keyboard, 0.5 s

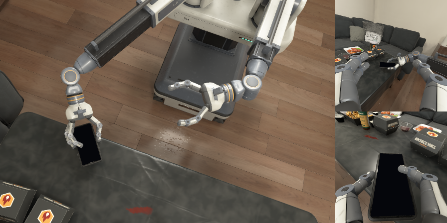R -177 1066 319, 25 53 -81, -92 -13 -36, 62, tips 0 -44 145, 12 23 145, -12 47 146. L 129 830 378, -96 9 -26, -27 -15 95, 99, tips 0 58 146, 12 -58 147, -12 -58 147. Camera 1692, 11 91 39, 99 -12 0

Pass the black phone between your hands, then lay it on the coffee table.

R> d84 r33 s15 k8 q19 j4 x15 L> d26 f22 s30 k17 e11 l5 x4 thumb 0 -2 -1 index 0 1 -1 middle 0 1 -1
